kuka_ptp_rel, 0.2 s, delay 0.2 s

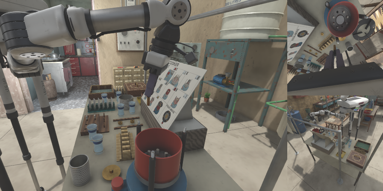R joints 44 108 -89 63 -67 112 -150, 800 -116 327, -25 3 -97, -14 -99 0, 9. Torso joints 687. Base. Camera 854 -536 471, -16 92 -35, 98 18 2

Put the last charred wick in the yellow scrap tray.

PTP_REL {A1 -2.25, A2 0.81, A3 0.79, A4 3.29, A5 2.42, A6 -1.53, A7 8.85}
GRIP(0.0)
